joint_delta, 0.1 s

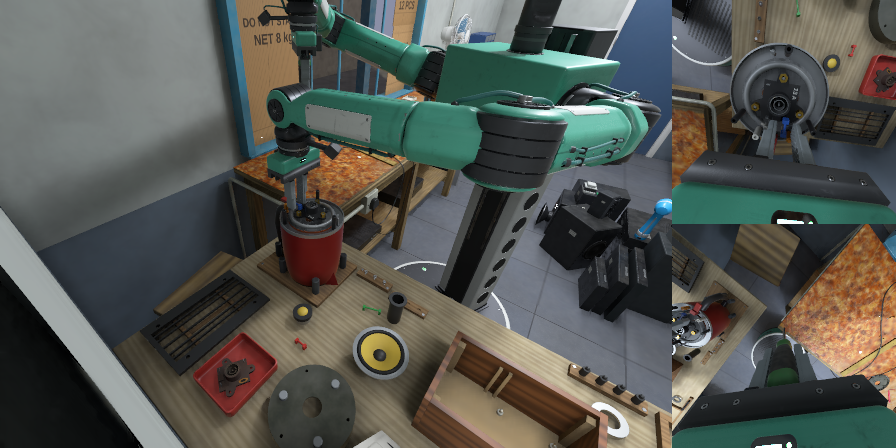R joints 115 57 -88 110 111 -107 -109, 499 -296 401, 0 0 -100, -26 -97 0, 29. L joints 98 10 -97 77 -81 86 1, 635 -34 221, 0 0 -100, 91 41 0, 22. Torso joints 602. Base. Camera 837 516 602, -39 -69 -61, -88 46 4

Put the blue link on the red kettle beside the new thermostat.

R500500500500500500500471 L500500500500500500500502 B500500500
